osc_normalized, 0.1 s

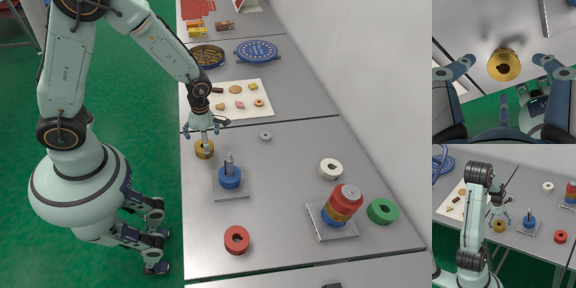R 367 60 73, 0 0 -100, -83 -56 0, 108, tips 0 -62 147, 54 31 147, -54 31 147. Base. Camera 365 -561 760, 5 65 -76, 99 -12 -4

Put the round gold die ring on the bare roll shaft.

[-0.002, 0.001, -0.069, 0.000, 0.000, 0.000, -0.45, 0.000, 0.026, 0.000, -0.027, -0.013, 0.000, 0.021, -0.014, 0.000, 0.000, 0.000, 0.000]
